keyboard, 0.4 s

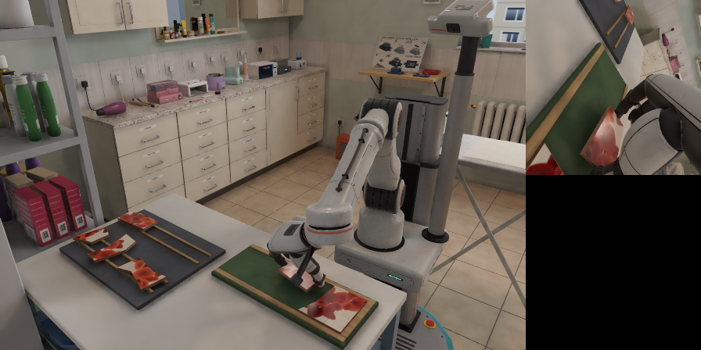R 80 635 817, 29 90 33, -73 -2 68, 63, tips 21 9 178, 21 123 179, 9 64 89, -14 61 79, -31 59 72. Base. Camera 686, -1 41 91, 100 2 0

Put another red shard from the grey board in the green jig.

> d1 f4 w2 x15
